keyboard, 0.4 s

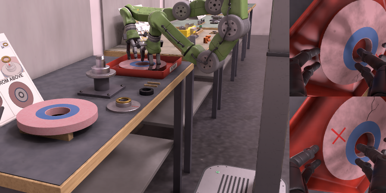R -57 394 1807, 15 91 -38, 33 -41 -85, 79, tips 18 -47 147, 18 48 147, -18 48 147, -18 -48 147. L 15 394 1633, -16 91 39, -33 -42 85, 77, tips 18 48 147, 18 -45 146, -18 -48 147, -18 48 147. Base. Camera 439, -1 33 95, 100 2 0

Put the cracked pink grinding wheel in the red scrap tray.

R> w1 j1 L> d1 s1 k1 x5 index 0 -2 2
